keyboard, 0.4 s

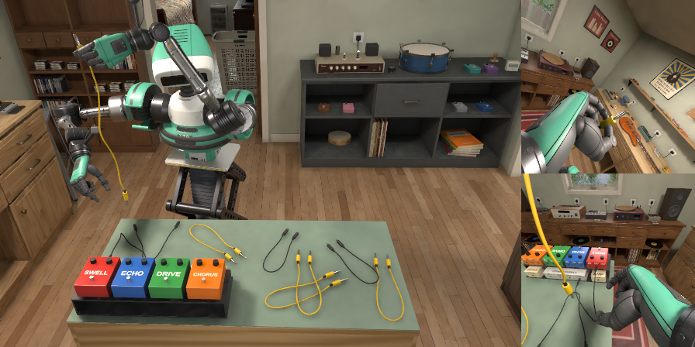R -552 784 1163, 55 82 -15, -27 0 -96, 31, tips 15 15 124, 15 77 126, 6 44 74, -10 40 66, -21 39 60. L -499 313 1146, -93 26 26, 27 0 96, 2, tips 17 -34 105, 18 -58 107, 6 -45 63, -10 -42 56, -22 -42 51. Base. Camera 992, -2 53 85, 100 3 0

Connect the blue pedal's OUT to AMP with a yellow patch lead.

R> d58 r5 s11 i1 x8 thumb 0 3 0 index 0 -3 0 little 0 0 -1 L> x2 thumb -1 1 1 middle 0 -1 0 ring 0 -1 -1
